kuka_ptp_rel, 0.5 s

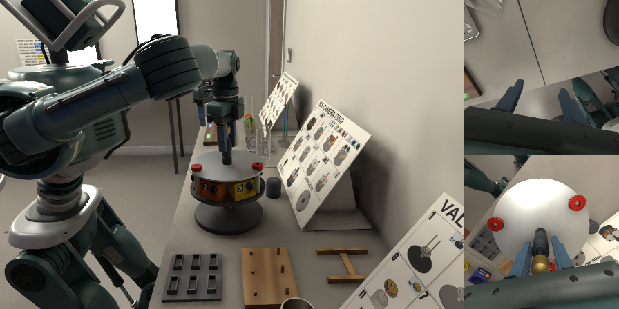R joints 112 13 -100 94 -69 84 -71, 417 9 219, 0 0 -100, 52 85 0, 34. L joints 134 76 -125 124 -77 92 14, 349 330 197, 0 0 -100, -51 -86 0, 62. Torso joints 411. Base. Camera 424 -774 505, 1 93 -37, 100 -2 -2

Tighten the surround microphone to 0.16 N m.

R: PTP_REL {A1 -4.58, A2 0.42, A3 5.53, A4 -0.12, A5 -4.19, A6 4.59, A7 -58.28}
L: PTP_REL {A1 0.02, A2 0.07, A3 0.00, A4 0.03, A5 -0.02, A6 0.02, A7 -0.03}
